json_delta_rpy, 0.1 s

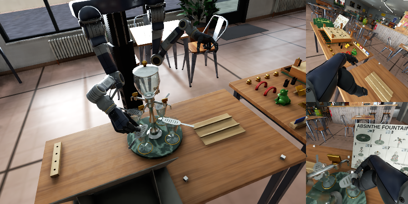R 599 -265 171, 17 57 -80, 96 -28 1, 5, tips 16 32 124, 16 59 126, 7 45 65, -10 42 57, -22 41 52. L 431 325 313, 67 -46 -58, -57 -82 0, 85, tips 15 4 124, 24 -96 126, 7 -96 125, -10 -40 66, -21 -39 59. Base. Camera 1172 -470 765, -70 37 -61, 53 84 -10

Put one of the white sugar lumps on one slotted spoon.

{"right": {"position": {"x": 0.3, "y": 0.5, "z": -0.1}, "grip": 0.00}}
